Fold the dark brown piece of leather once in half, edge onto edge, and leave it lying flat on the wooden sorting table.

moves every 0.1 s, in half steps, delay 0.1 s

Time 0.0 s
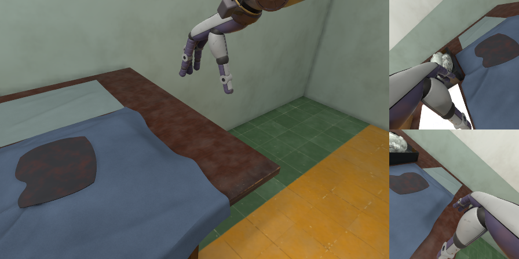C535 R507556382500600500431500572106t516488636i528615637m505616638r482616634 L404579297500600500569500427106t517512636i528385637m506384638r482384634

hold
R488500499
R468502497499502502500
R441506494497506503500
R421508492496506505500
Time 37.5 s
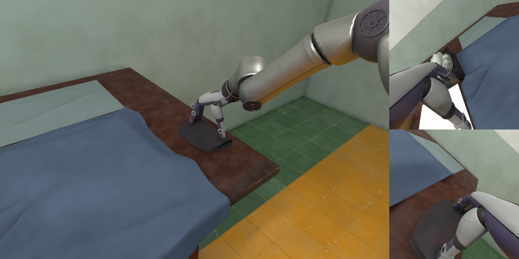C535 R514616425499600503429497570106t517488636i528615637m506616638r482616634 L404579297500600500569500427106t517512636i528385637m506384638r482384634

R499474498
R500482500
hold
hold
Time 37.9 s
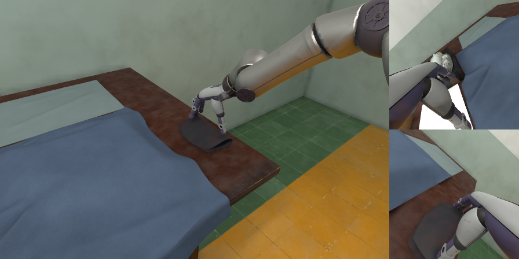C535 R514612425498600504429496570106t517488636i528615637m505616638r482616634 L404579297500600500569500427106t517512636i528385637m505384638r482384634

hold
R500500500500500500500
hold
hold
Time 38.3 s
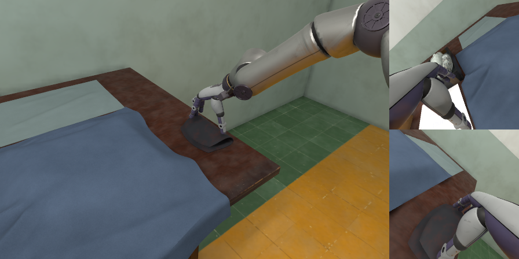C535 R514612425499600504429496570106t517488636i528615637m505616638r482616634 L404579297500600500569500427106t517512636i528385637m505384638r482384634

hold
R503500503500502500500
R517500515499508502500
R530504525499512504500
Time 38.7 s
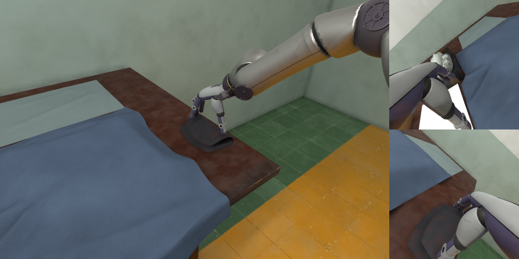C535 R514612426498600503430496571106t517488636i528615637m505616638r482616634 L404579297500600500569500427106t517512636i528385637m505384638r482384634

R532514528499510504500
R523526521498508506500
R509532511496502505500
R501530502
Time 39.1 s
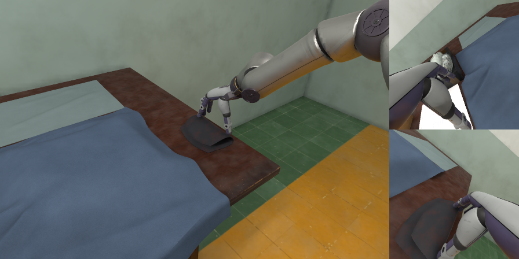C535 R520616430495600502435495576106t517488636i528615637m506616638r482616634 L404579297500600500569500427106t517512636i528385637m505384638r482384634

R494522498500494500500
R490512493500490500500
R488508490498490499500
R488504490498490501500
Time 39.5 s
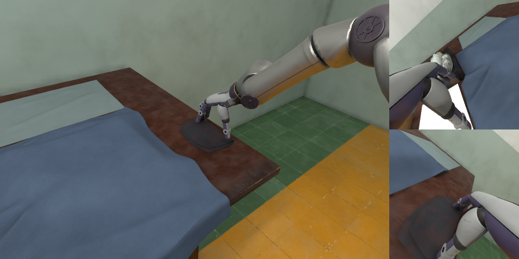C535 R519620429494600502432495573106t517488636i528615637m505616638r482616634 L404579297500600500569500427106t517512636i528385637m506384638r482384634

R490502493496488501500
R491500493496488501500
R491500493494488500500
R493502494494488498500
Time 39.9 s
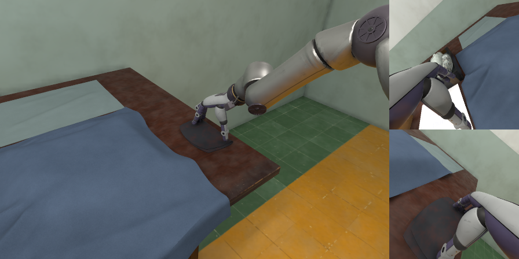C535 R516620427494600503427493569106t517488636i528615637m505616638r482616634 L404579297500600500569500427106t517512636i528385637m506384638r482384634

R493500496494488498500
R492500498494490498500
R494500498494490498500
R493500496494490498500
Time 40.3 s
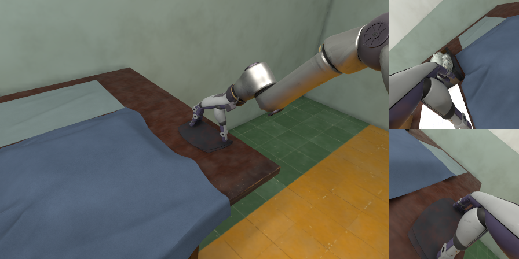C535 R515620426493600502423494563106t517488636i528615637m505616638r482616634 L404579297500600500569500427106t517512636i528385637m505384638r482384634

Rt500500499
hold
hold
Rt500501500
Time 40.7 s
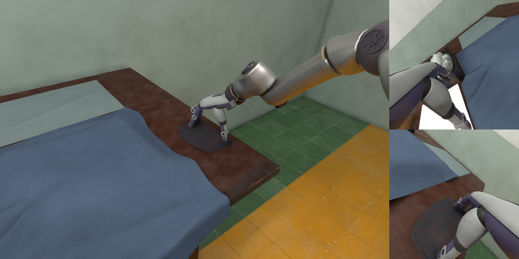C535 R514620425495600499421496561106t517488635i528615637m506616638r482616634 L404579297500600500569500427106t517512636i528385637m505384638r482384634

Rt500503501
Rt500504501
R499500502t500505501
R500500506t500503501
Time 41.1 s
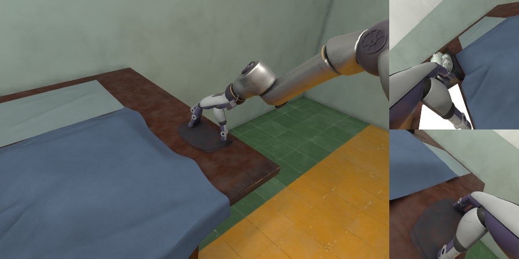C535 R514620425494600499421496561106t517491635i528615637m506616638r482616634 L404579297500600500569500427106t517512636i528385637m505384638r482384634

hold
Rt500499500
Rt500498499
Rt500496500
Rt500496500
hold
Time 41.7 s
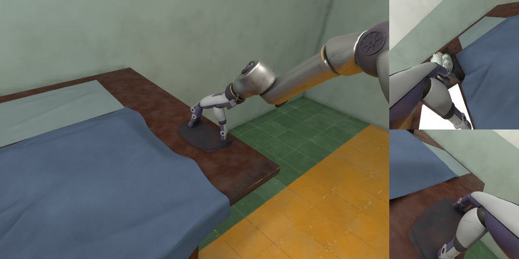C535 R514620426494600499421496561106t517490636i528615637m506616638r482616634 L404579297500600500569500427106t517512636i528385637m506384638r482384634

Rt500499499
R500500500498502501500
R502500501492504508500
R505502504488504513500
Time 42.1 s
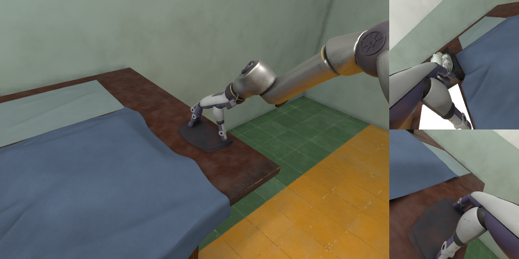C535 R514620426494600499421496561106t517487635i528615637m506616638r482616634 L404579297500600500569500427106t517512636i528385637m505384638r482384634

R505502505487504515500
R503506505489504511500t500500501
R501512502492502506500
R502518501496500501500
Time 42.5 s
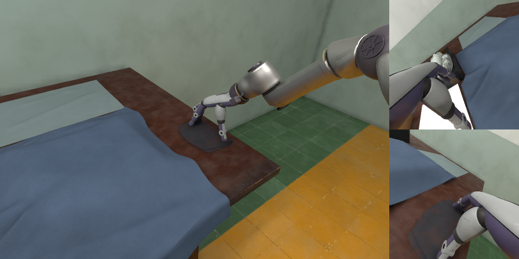C535 R515621426484598490423494564106t517487635i528615637m505616638r482616634 L404579297500600500569500427106t517512636i528385637m506384638r482384634

R500522500
R500526500498500499500
R498528499t499501500
hold
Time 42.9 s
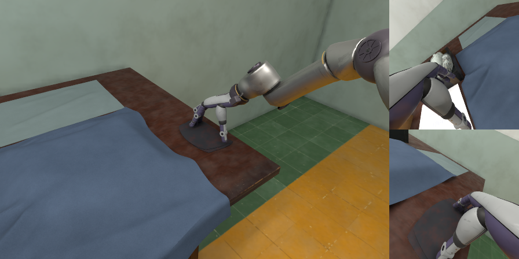C535 R515622426485598488424496565106t518487635i528615637m506616638r482617633 L404579297500600500569501427106t517512636i528385637m506384638r482384634

R496528499499498502500t498501500r500498501
Rt498501500
Rm500499501r500497501
Rt497501500m500499501
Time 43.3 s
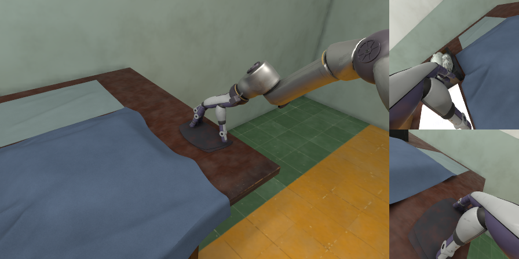C535 R515622426486598488424497565106t518487635i528615637m505617637r482618633 L404579297500600500569501427106t517512636i528385637m505384638r482384634

Rt497500499r500497501
Rt496498499m500499500
Rt496497498r500497501
Rt495496498
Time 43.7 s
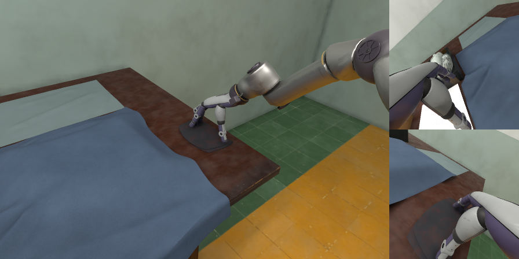C535 R515622427485598488424496565106t518486635i528615637m505615638r482616634 L404579297500600500569501427106t517512636i528385637m505384638r482384634

Rt495496498r500498501
Rt495497498m500501500
Rt495498499
Rt495499499m500502500r500499501
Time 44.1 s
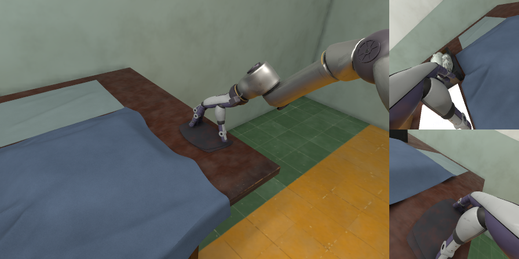C535 R515622427485598489424496565106t518485634i528615637m506614638r482615634 L404579297500600500569501427106t517512636i528385637m506384638r482384634

Rt495500499
Rt494500499m500502500
R501522496498498501500m500502500r500500501
R501514496499498502500
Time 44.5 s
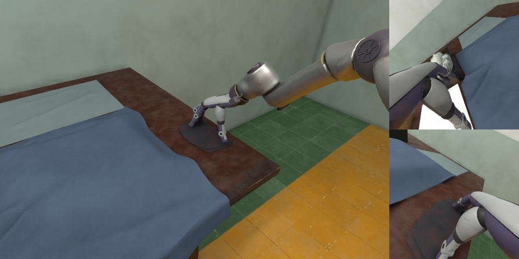C535 R515622427484598489424495565106t517485633i528615637m505615638r482615634 L404579297500600500569501427106t517512636i528385637m506384638r482384634

R501506496
R501498496499496502500
R500492500m500499500r500500499
R500486500t499499499
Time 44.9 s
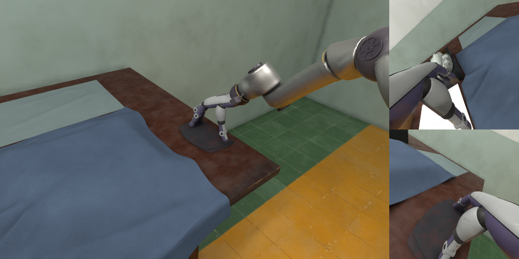C535 R515621426484598489424494564106t513485633i528615637m506617638r482615635 L404579297500600500569500427106t517512636i528385637m506384638r482384634

R500484500499500502500t501499500
R500482500t504502502
R500480500t504502503
R500472500t503502502
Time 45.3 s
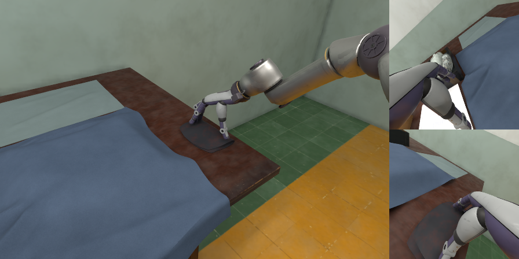C535 R515618426483598489423494564106t513485633i528615637m506616638r482616634 L404579297500600500569500427106t517512636i528385637m506384638r482384634

R500468500t502501501
R500464500
R499470498
R500484500
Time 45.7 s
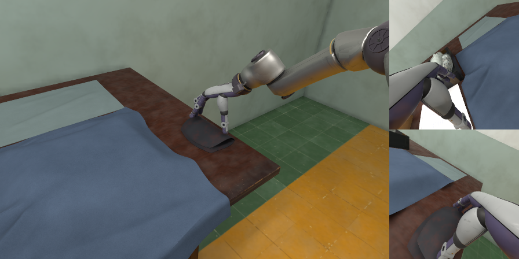C535 R515612426483598489423494564106t517487636i528615637m505616638r482616634 L404579297500600500569500427106t517512636i528385637m505384638r482384634

R500498500
hold
hold
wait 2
R499500496
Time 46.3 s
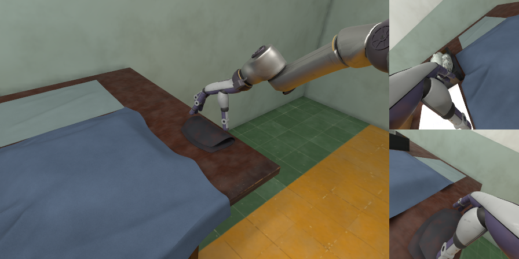C535 R515610426483598489423494564106t517487636i528615637m506616638r482616634 L404579297500600500569500427106t517512636i528385637m506384638r482384634

R500500494
hold
hold
R507504504503506497500
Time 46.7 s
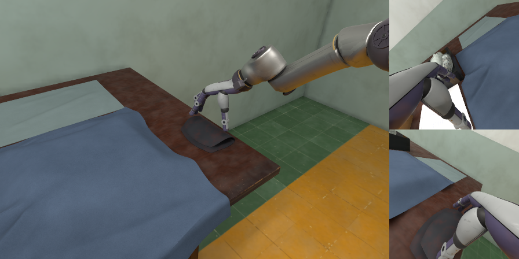C535 R515610425483598489423494564106t517487636i528615637m505616638r482616634 L404579297500600500569500427106t517512636i528385637m506384638r482384634

R514506508507512491500
R518506509509512490500
R518504509508512492500
R519506507507512491500
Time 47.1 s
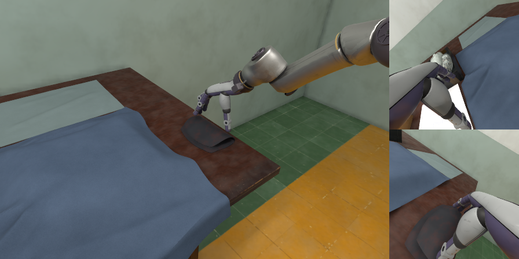C535 R518611427488599495428495569106t517487636i528615637m506616638r482616634 L404579297500600500569500427106t517512636i528385637m506384638r482384634

R515506506505510491500
R509504505504508495500
hold
hold
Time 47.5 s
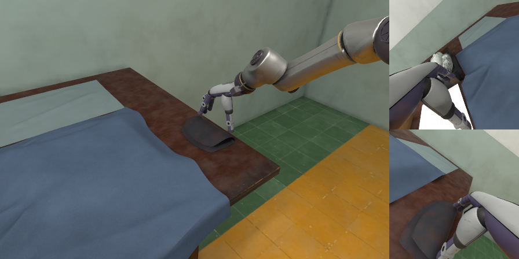C535 R521612428492600498433496574106t517487636i528615637m505616638r482616634 L404579297500600500569500427106t517512636i528385637m505384638r482384634

hold
R501512504498498499500
R502524509496496499500
R501532504
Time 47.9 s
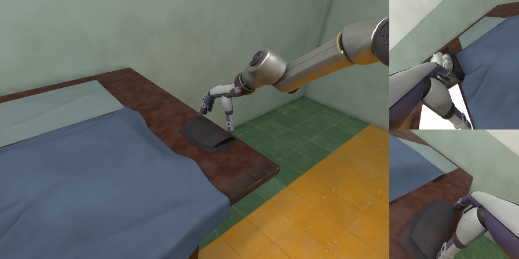C535 R521614429492600497432497573106t517487636i528615637m505616638r482616634 L404579297500600500569500427106t517512636i528385637m505384638r482384634

R496528499500498500500
R493524494500496500500
R491516493500494500500
R490508493500492500500
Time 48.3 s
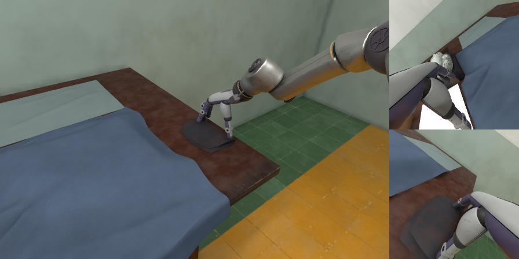C535 R520619429493600496430497571106t517487636i528615637m506616638r482616634 L404579297500600500569500427106t517512636i528385637m505384638r482384634

R490504493501492498500
R490502493501492498500
R490502491498492499500
R491502493498492499500
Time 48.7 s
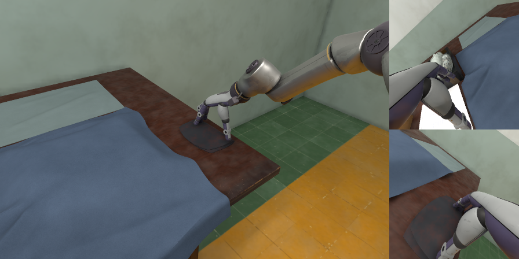C535 R518620427494600496426498567106t517487636i528615637m506616638r482616634 L404579297500600500569500427106t517512636i528385637m506384638r482384634

R491502495500492500500
R491500493500492500500
R493500494500492500500
R493500494500492500500
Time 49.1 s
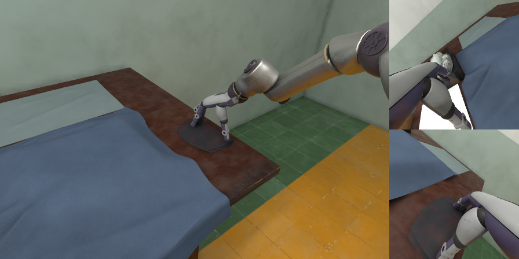C535 R516620426494600495422498563106t517487636i528615637m506616638r482615634 L404579297500600500569500427106t517512636i528385637m505384638r482384634

R493502494500492500500
Rr500501500
hold
Rt500501500
hold
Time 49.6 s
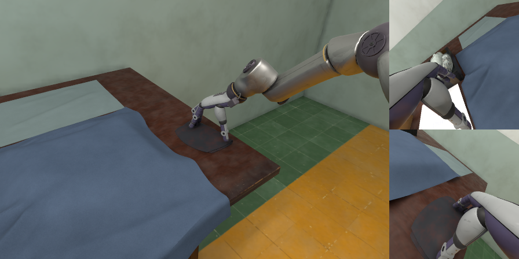C535 R515620425494600495419498559106t517487636i528615637m505616638r482616634 L404579297500600500569500427106t517512636i528385637m506384638r482384634

hold
R500500500495498505500
R501500502489498509500t499500500
R501502502487498511500
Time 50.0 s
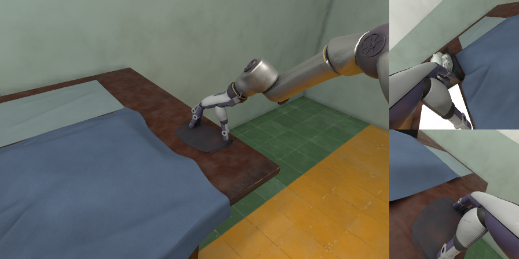C535 R515620425493600494419498559106t517488635i528615637m505616638r482616634 L404579297500600500569500427106t517512636i528385637m505384638r482384634

R502504501489498511500
R502510501492498506500
R502516501495500503500
R498518499498500501500t501500500
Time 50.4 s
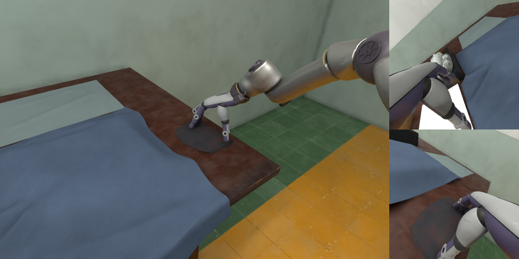C535 R516621425486598485418497558106t516488635i528615637m506616638r482616634 L404579297500600500569500427106t517512636i528385637m505384638r482384634

R498520499r500499500
R498522499
R499524498498500499500m500501500
Rt500502500
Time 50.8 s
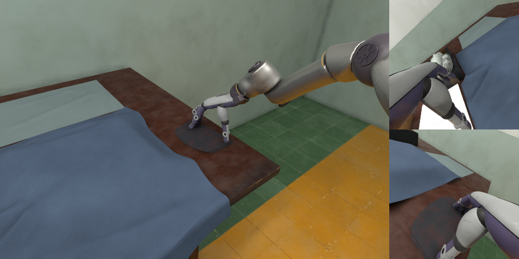C535 R515622425486598485418497558106t517486635i528615637m505615638r482615634 L404579297500600500569501427106t517512636i528385637m505384638r482384634

hold
R501524498t500503500r500501500
Rt500504501
Rt500505501
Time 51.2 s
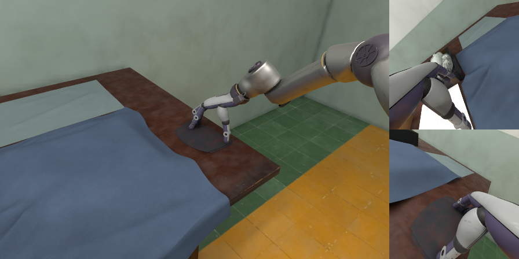C535 R516622425486598485418497558106t517486634i528615637m506616637r482616634 L404579297500600500569501427106t517512636i528385637m505384638r482384634

Rt500507502m500501501
Rt500508502
Rt499506502
Rt499506501
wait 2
Rt498505501
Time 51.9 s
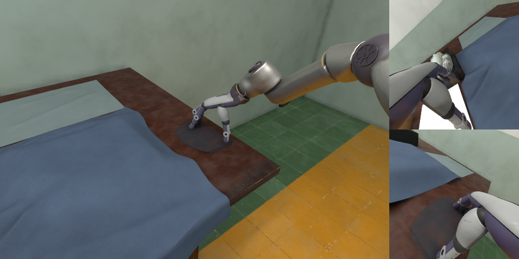C535 R516622425486598485418497558106t518487635i528615637m505616638r482616634 L404579297500600500569501427106t517512636i528385637m505384638r482384634

Rt498505501r500499500
hold
R499524498499500498500t497506501
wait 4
Rt496506501
R499522498498500499500
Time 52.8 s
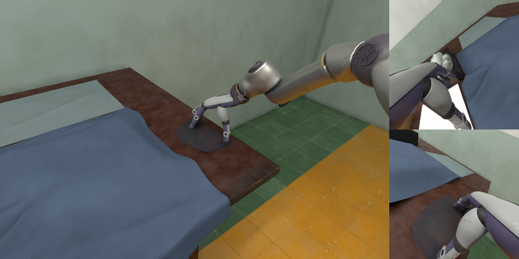C535 R516622425486598485418497558106t518488635i528615637m505616638r482616634 L404579297500600500569501427106t517512636i528385637m506384638r482384634

R499514498500500500500r500499501
R499506496499500502500
R499498498499500502500
R498490499
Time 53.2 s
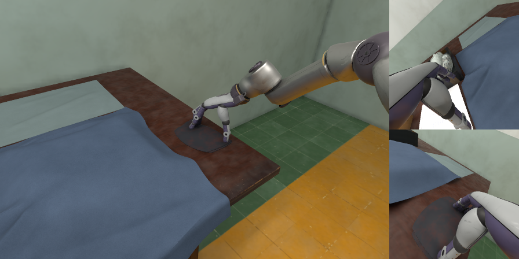C535 R516621425485598485419497558106t516489635i528615637m506617638r482616634 L404579297500600500569500427106t517512636i528385637m505384638r482384634

R498486499m500499500
R500484500
R499482502t501498501
R499480502t502496501r500500499
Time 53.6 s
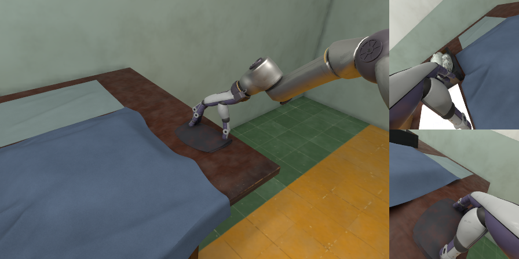C535 R515619424485598485419496558106t514493636i528615637m506616638r482615634 L404579297500600500569500427106t517512636i528385637m505384638r482384634

R500476500t502496500
R500470500t502497499
R500466500r500501500
R500466500
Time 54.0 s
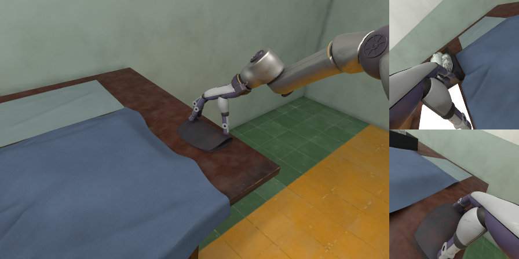C535 R515613425485598485418496558106t516489636i528615637m505616638r482615633 L404579297500600500569500427106t517512636i528385637m505384638r482384634

R500478500t500499500
hold
hold
hold
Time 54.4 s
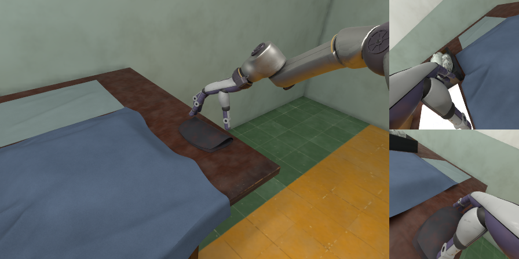C535 R515609425485598485419496558106t516487635i528615637m505616638r482616634 L404579297500600500569500427106t517512636i528385637m506384638r482384634

hold
hold
R503480497
R504460493
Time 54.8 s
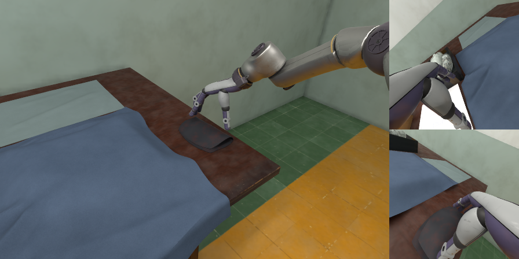C535 R515609425485598485418496558106t516487636i528615637m505616638r482616634 L404579297500600500569500427106t517512636i528385637m505384638r482384634

R509442484
R513438477
R518434466
R523440455
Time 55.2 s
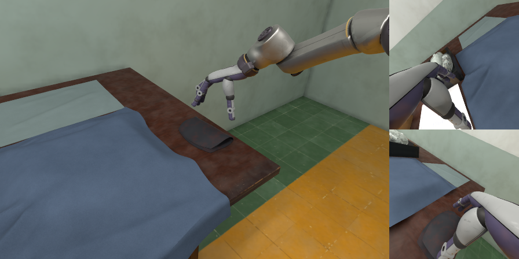C535 R518596421485598485419496558106t516487636i528615637m505616638r482616634 L404579297500600500569500427106t517512636i528385637m506384638r482384634

R530448446
R533458443
R531470448
R524482459
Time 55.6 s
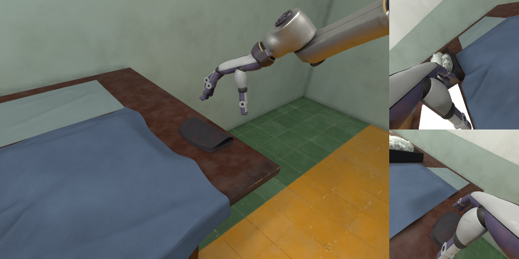C535 R524586409485598486419496558106t516487636i528615637m506616638r482616634 L404579297500600500569500427106t517512636i528385637m505384638r482384634

R513492477
hold
hold
hold
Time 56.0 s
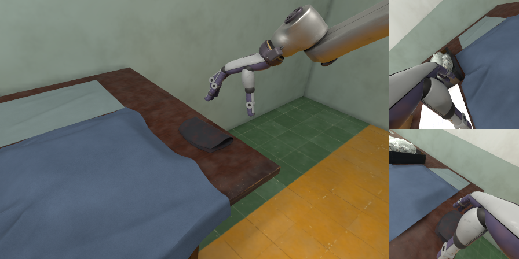C535 R526584405485598485419496558106t516487636i528615637m506616638r482616634 L404579297500600500569500427106t517512636i528385637m506384638r482384634

hold
hold
hold
hold
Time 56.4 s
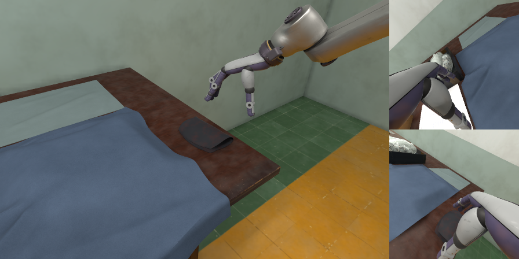C535 R526584405485598485419496558106t516487636i528615637m505616638r482616634 L404579297500600500569500427106t517512636i528385637m505384638r482384634

hold
hold
hold
hold
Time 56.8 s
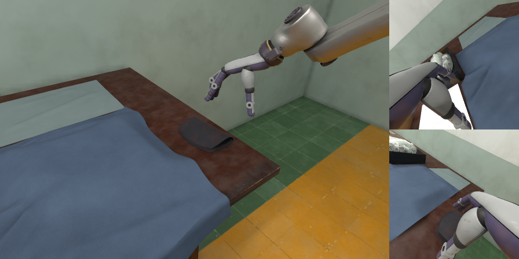C535 R526584405485598485418496558106t516487636i528615637m505616638r482616634 L404579297500600500569500427106t517512636i528385637m505384638r482384634

done
